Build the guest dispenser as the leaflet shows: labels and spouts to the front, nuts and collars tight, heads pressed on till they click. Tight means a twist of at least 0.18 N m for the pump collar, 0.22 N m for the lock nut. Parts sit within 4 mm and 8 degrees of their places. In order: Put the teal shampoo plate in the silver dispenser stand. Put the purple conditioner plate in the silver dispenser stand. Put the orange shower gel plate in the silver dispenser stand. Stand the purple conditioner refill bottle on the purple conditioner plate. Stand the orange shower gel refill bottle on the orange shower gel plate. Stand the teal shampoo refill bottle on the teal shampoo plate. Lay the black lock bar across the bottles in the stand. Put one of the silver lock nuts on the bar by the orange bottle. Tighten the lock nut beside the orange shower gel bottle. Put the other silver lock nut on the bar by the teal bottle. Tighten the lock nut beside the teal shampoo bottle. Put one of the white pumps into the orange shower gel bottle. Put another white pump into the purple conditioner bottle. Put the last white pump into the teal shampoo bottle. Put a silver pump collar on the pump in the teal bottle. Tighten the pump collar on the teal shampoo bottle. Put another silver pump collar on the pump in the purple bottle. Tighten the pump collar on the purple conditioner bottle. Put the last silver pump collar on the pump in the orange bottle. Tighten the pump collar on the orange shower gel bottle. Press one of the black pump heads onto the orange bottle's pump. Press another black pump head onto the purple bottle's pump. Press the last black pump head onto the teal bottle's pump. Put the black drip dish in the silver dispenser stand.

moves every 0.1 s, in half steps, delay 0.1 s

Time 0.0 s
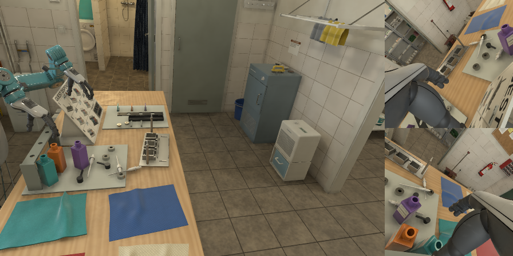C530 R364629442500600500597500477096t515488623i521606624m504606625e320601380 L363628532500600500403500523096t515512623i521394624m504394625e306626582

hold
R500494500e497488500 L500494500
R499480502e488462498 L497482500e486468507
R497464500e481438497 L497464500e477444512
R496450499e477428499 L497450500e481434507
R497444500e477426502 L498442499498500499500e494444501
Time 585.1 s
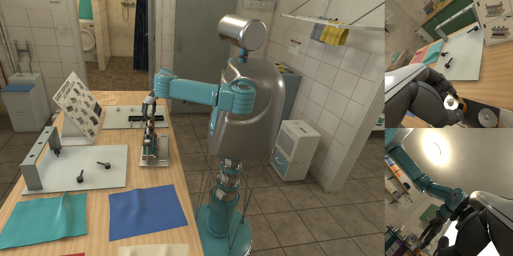C530 R493635565449537423479407469022t517521606i517573608m506544574e584655586 L454645524500600500555500584027t516475624i524434625m506432625e479586475

Li500501499
hold
L500500500
L500502500t500494499i499502500m500504499
L500506500t501492499i499503500
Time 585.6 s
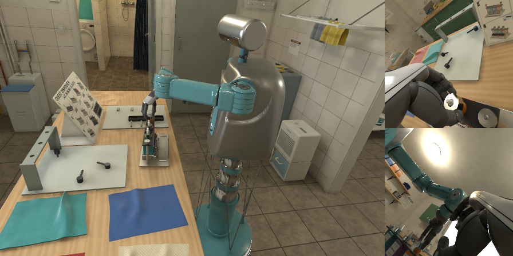C530 R493635565449537423479407469022t517521606i517573608m506544574e584655586 L454645524500600500555500584027t515476624i524434625m506432625e479586475

L500506500m500505499
L501506498m500505498
L501506498t500494499m500504499
L501506498t499496499i500501500m500503499
L501504498
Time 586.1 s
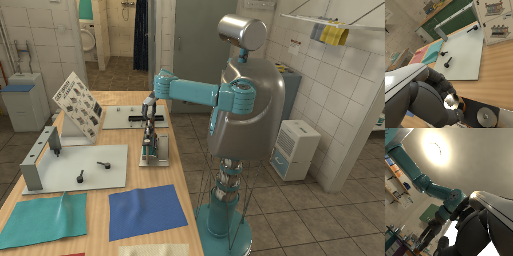C530 R493635565449537423479407469022t517521606i517573608m506544574e584655586 L454647524500600500555500584027t516475625i524434625m506433625e479587475

L501504498t499496499
Lt500497499m500502499
hold
Li500500499
Lt500495499i500501499
Lt500492499i500502499m500504499
Lt500488497i499505499m500506498
Lt501484496i499507498m500508497
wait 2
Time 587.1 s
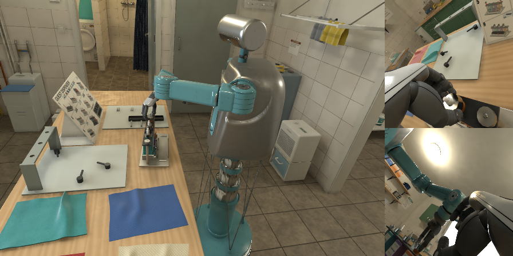C530 R493635565449537423479407469022t517521606i517573608m506544574e584655586 L454648524500600500555500584026t515474624i524434625m506433625e479587475

L500500500500516500500i499506499
L500500503500536500500e492500475
L500498500500560500500
L500498500500576500500
L500500500500584500500t499484496i499507498m500509497
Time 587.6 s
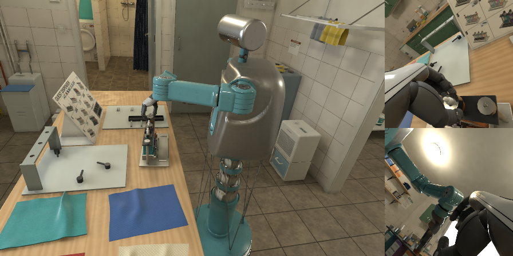C530 R493635565449537423479407469022t517521606i517573608m506544574e584655586 L454647524500600500578500562025t516474624i524434625m506433625e477586470

L500500500501584498500t499482495i499508498m500510497
L500500500501584498500t500480494i499509497m500511496
L500500500501586498500t500478494i499509497
L503502500500586500500m499511496
L503502500501584498500e502488426
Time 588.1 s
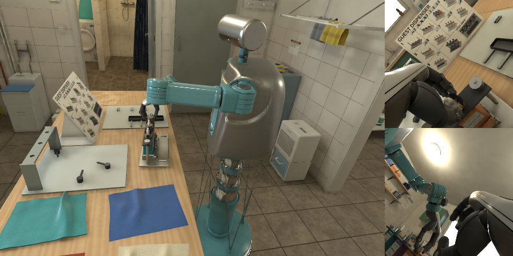C530 R493635565449537423479407469022t517521606i517573608m506544574e584655586 L455648524500600499599500489025t516474624i524435625m507433625e474583452

L501502498501584498500e505486431
L501502498501586498500e506488440
L501502498501586498500e507488451
L501502498500584497500e507484467
L498502499501576498500e504486483
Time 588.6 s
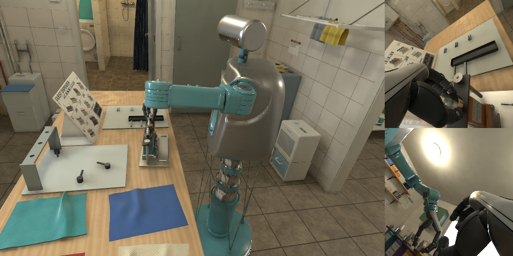C530 R493635565449537423479407469022t517521606i517573608m506544574e584655586 L455648524500600499563499422024t516474624i524435625m506433625e476579436

L498502499501568498500e502498491
L496502499501566498500e500520497
L497502500500566500500e499552502
L500500500500570500500e497566510
L500500500500576500500e497556529
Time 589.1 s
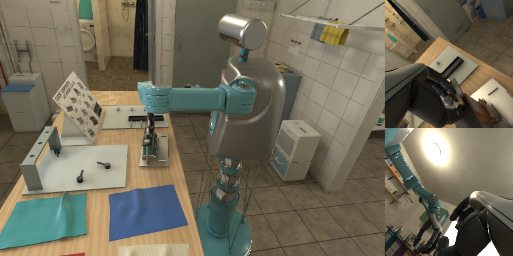C530 R494635565449537423479407469022t517521606i517573608m506544574e584654586 L455648524500600500505500400024t516474624i524435625m506433625e476582433

L500502500500582500500e495542550
L500502500500586500500e496528567
L500502500500586500500e494518581
L498502499500586500500e500508594
L498502499500584500500e505502600
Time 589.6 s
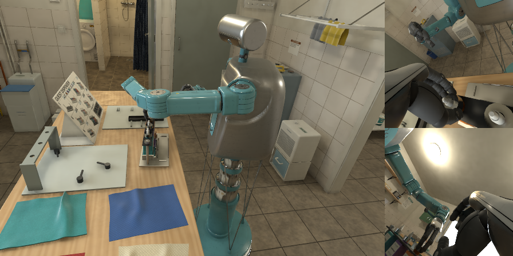C530 R493635565449537423479407469022t517521606i517572608m506544574e584655586 L455648524501600500435501424024t516473624i524435625m506433625e475593447

L500502500499570502500
L500500500499552502500
L500500500499530502500
hold
Lt499482494i498508498m500510496
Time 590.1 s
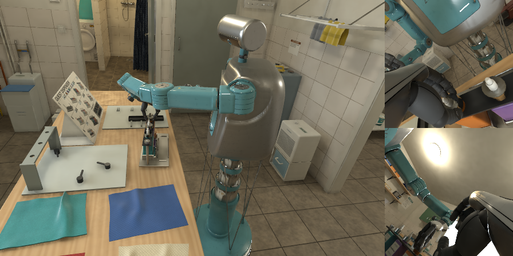C530 R493635565449537423479407469022t517521606i517573608m506544574e584655586 L455648524501600501408501462024t516473624i524435625m506433625e477593466

Lt498486496i499506499m500508497
hold
Lt499492498i499503499m500505498
Lt501499500i500500499m500501500
Lt501500500i500499500m500499500
Lt501501500i500498500m500498500
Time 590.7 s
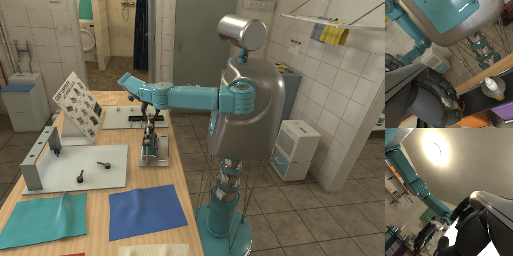C530 R493635565449537423479407469022t517521606i517572608m506544574e584655586 L455648524501600500408501462027t515475624i524434625m506433625e477593466

Lt500501500i500498500m500498500
Lt500502500i500497500m500497500
Lt500507500i500493500m500494500
Lt500506500
Lt500504500
hold
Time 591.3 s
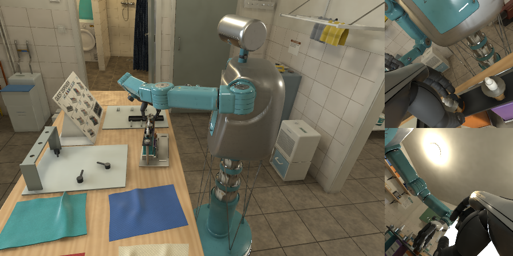C530 R493635565449537423479407469022t517521606i517573608m506544574e584655586 L455648524501600500408501462040t515482624i524426625m506426625e477593466

L500500500500492500500
L500500500500474500500i500499500
L500500500500452500500
L501500498500428500500e489500407
L501498498500412500500e494492396
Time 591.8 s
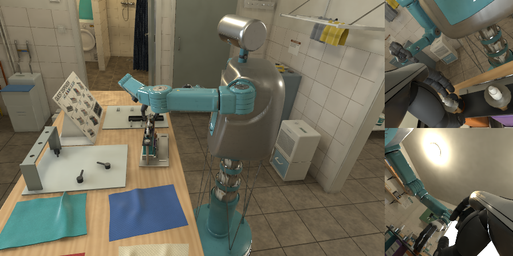C530 R493635565449537423479407469022t517521606i517572608m506544574e584655586 L455648524500600500420500440042t515482624i524425625m506425625e476593459

L500498500500408500500e500486401
L502498501502408501500e504480414
L502498501502408501500e507466430
L500498500503412500500e505452450
L500500500503422500500
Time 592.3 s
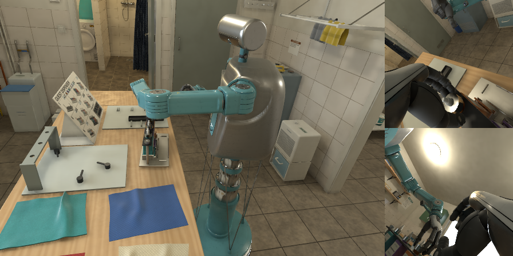C530 R493635565449537423479407469022t517521606i517573608m506544574e584655586 L455648524499600499490499400042t515482624i524425625m506425625e476588436

L502500501501428498500
L502498501501428498500e502488494
L502498501501426498500e501528496
L500500500500420500500e498536509
L497500500502414501500e494524529
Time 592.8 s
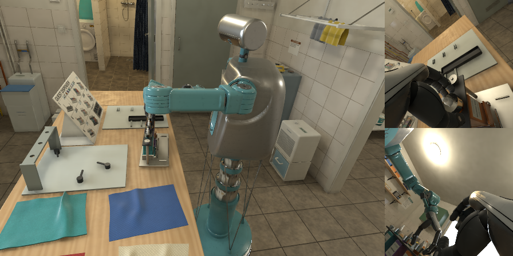C530 R494635565449537423479407469022t517521606i517573608m506544574e584654586 L455648524501600499555499416042t515482624i524425625m506425625e476582432

L495498503500408503500e491516548
L496498502499406502500e493512565
L499500502500406500500e494512576
L500500500500406500500e497512581
L500502500497406500500e502506588
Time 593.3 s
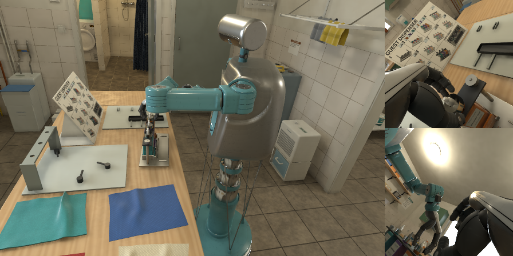C530 R494635565449537423479407469022t517521606i517572608m506544574e584655586 L455648524501600501599500484042t515482624i524425625m506425625e475587445

L500498500497406500500e506504589
L500500500497406500500e512506586
L500502500498406499500e517500582
L500500500498412499500e519502574
L501500498497428500500
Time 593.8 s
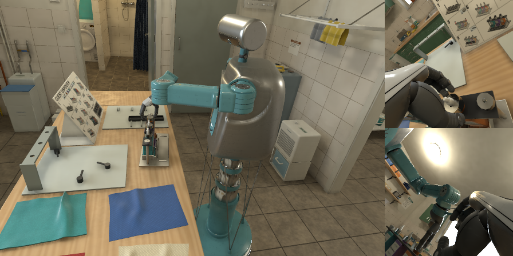C530 R493635565449537423479407469022t517521606i517573608m506544574e584655586 L454647524501600501577499564042t515482624i524425625m506425625e477589466

L501500498499450502500
L500500500500476500500
L500500500
hold
hold
Lt500499500m500501500
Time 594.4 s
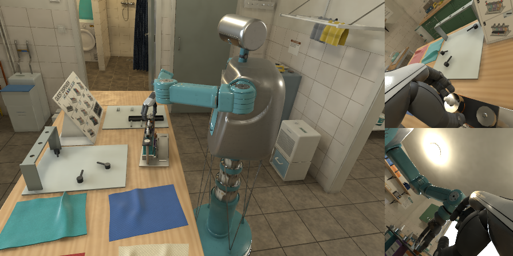C530 R493635565449537423479407469022t517521606i517572608m506544574e584655586 L455647524501600500554500584042t515482624i524425625m506425625e479591475

Lt500495500i500504500m500505500
hold
Lt500495500m500505500
Lt500496500i500503500m500505500
Lt500496500i500503501m500505500
Lt500499500i500503501m500505500
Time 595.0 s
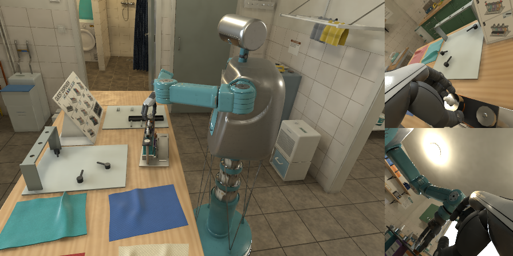C530 R493635565449537423479407469022t517521606i517572608m506544574e584655586 L455647524501600500554500584032t515477624i524429625m506431625e479591475

Lt500501500i500504500m500499500
Li500506500
Li500506500
Lt500497500i500501500m500502500
Lt500489498i499502499m500505499
Lt501484497i499504498m500507498
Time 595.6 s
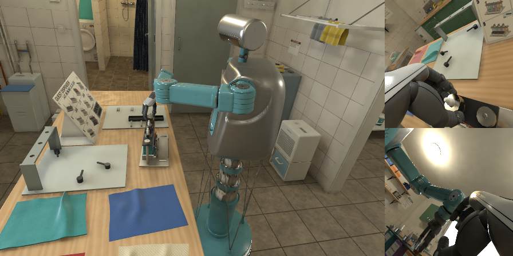C530 R493635565449537423479407469022t517521606i517573608m506544574e584655586 L454647524501600500554500584030t515478625i524435626m506431625e479591475

Li499506498m500506498
Lt501485496i499508498m500508497
L500500500500508500500
L499500502500526500500
L499500502500548500500
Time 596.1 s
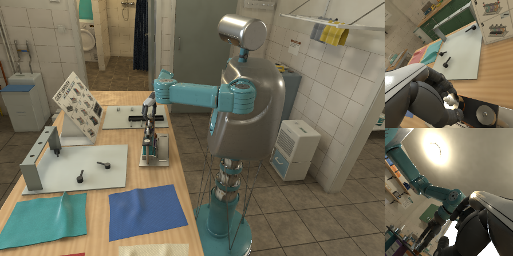C530 R493635565449537423479407469022t517521606i517573608m506544574e584655586 L455647524501600500558500581026t516475624i524434625m506433625e479591474

L500500500502568501500e483460455
L500500500502580501500e482450443
L501500498500584500500t501483495i498508497m500508497e486470433
L500500500498586499500t501481495i498510497m500509497
L500500500501586498500t501479494i498511497m500510496
